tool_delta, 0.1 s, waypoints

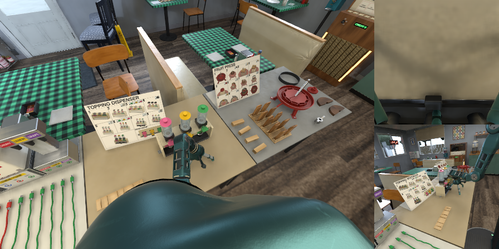R 45 837 327, 0 100 2, -100 0 7, 148, tips 0 -109 135, 94 54 138, -96 55 137. Base. Head -25 55. Camera 847, 0 82 57, 100 0 0

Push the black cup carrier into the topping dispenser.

R500499500t500500500i500501500m501499501 B500500500 E499500
